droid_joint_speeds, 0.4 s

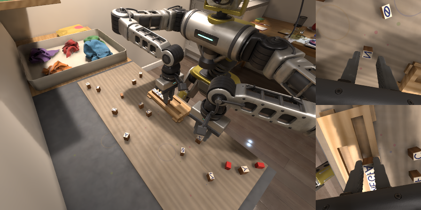R joints 97 11 -97 111 -86 82 9, 315 25 66, 0 0 -100, 100 1 0, 19. L joints 84 65 -84 128 88 -91 -111, 340 234 66, 0 -1 -100, 10 -99 1, 31. Torso joints 327. Base. Camera 640 348 513, -43 -53 -73, -78 62 2

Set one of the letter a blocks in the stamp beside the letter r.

[-0.01, 0.00, -0.01, 0.01, -0.02, -0.01, 0.01, 1.00, 0.00, 0.00, 0.00, 0.00, 0.00, 0.00, 0.00, 0.72, 0.000, 0.000, 0.000, 0.000]
